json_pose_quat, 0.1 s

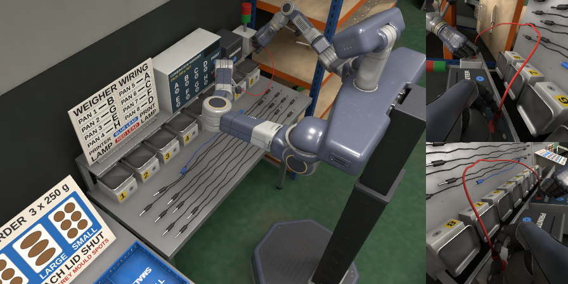R 659 -436 226, 64 -15 -75, -8 96 -26, 2, tips 18 34 106, 23 57 107, 6 45 62, -10 43 56, -22 42 51. L 653 -137 224, 64 -5 -77, 7 100 -1, 3, tips 19 -33 107, 19 -57 108, 6 -45 62, -10 -43 56, -22 -42 50. Base. Camera -145 917 1236, 42 -53 -74, -79 -62 -1
{"right": {"position": [0.659, -0.436, 0.226], "rotation": [0.336, -0.081, 0.932, -0.108], "gripper": 0.002, "thumb": [0.018, 0.034, 0.106], "index": [0.023, 0.057, 0.107], "middle": [0.006, 0.045, 0.062], "ring": [-0.010, 0.043, 0.056], "little": [-0.022, 0.042, 0.051]}, "left": {"position": [0.653, -0.137, 0.224], "rotation": [0.340, 0.030, 0.940, -0.014], "gripper": 0.003, "thumb": [0.019, -0.033, 0.107], "index": [0.019, -0.057, 0.108], "middle": [0.006, -0.045, 0.062], "ring": [-0.010, -0.043, 0.056], "little": [-0.022, -0.042, 0.050]}, "base": [0.000, 0.000, 0.000]}

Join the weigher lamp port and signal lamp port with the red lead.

{"right": {"position": [0.664, -0.435, 0.225], "rotation": [0.336, -0.082, 0.932, -0.107], "gripper": 0.000, "thumb": [0.018, 0.049, 0.098], "index": [0.021, 0.045, 0.100], "ring": [-0.010, 0.044, 0.055], "little": [-0.021, 0.041, 0.051]}, "left": {"position": [0.659, -0.136, 0.224], "gripper": 0.000, "thumb": [0.019, -0.045, 0.101], "index": [0.021, -0.045, 0.101]}}
